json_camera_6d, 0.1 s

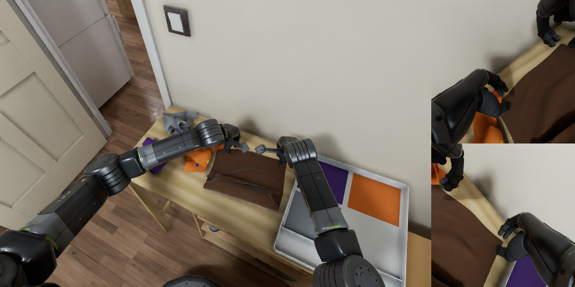R 234 54 842, 5 58 81, 15 -81 57, 22, tips 15 29 124, 24 66 125, 6 65 125, -10 40 66, -21 39 60. L 58 15 878, 5 58 81, -49 73 -49, 21, tips 15 -29 125, 23 -65 125, 6 -66 125, -10 -40 66, -22 -39 60. Base. Camera 1613, -5 -58 -81
{"right": {"position": [0.234, 0.054, 0.842], "rotation": [-0.987, -0.093, 0.132, 0.153, -0.808, 0.569], "gripper": 0.022, "thumb": [0.015, 0.029, 0.124], "index": [0.024, 0.066, 0.125], "middle": [0.006, 0.065, 0.125], "ring": [-0.010, 0.040, 0.066], "little": [-0.021, 0.039, 0.060]}, "left": {"position": [0.058, 0.015, 0.878], "rotation": [0.873, 0.368, -0.320, -0.485, 0.727, -0.485], "gripper": 0.021, "thumb": [0.015, -0.029, 0.125], "index": [0.023, -0.065, 0.125], "middle": [0.006, -0.066, 0.125], "ring": [-0.010, -0.040, 0.066], "little": [-0.022, -0.039, 0.060]}, "base": [0.000, 0.000, 0.000]}

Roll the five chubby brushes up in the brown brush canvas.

{"right": {"position": [0.237, 0.056, 0.861], "rotation": [-0.989, -0.080, 0.124, 0.137, -0.813, 0.565], "gripper": 0.022, "thumb": [0.015, 0.028, 0.124], "index": [0.024, 0.066, 0.125], "middle": [0.006, 0.065, 0.125], "ring": [-0.010, 0.040, 0.067], "little": [-0.021, 0.039, 0.060]}, "left": {"position": [0.066, 0.017, 0.898], "rotation": [0.868, 0.374, -0.326, -0.493, 0.728, -0.477], "gripper": 0.023, "thumb": [0.015, -0.028, 0.125], "index": [0.023, -0.066, 0.126], "middle": [0.006, -0.066, 0.125], "ring": [-0.010, -0.040, 0.066], "little": [-0.021, -0.039, 0.060]}, "base": [0.000, 0.000, 0.000]}
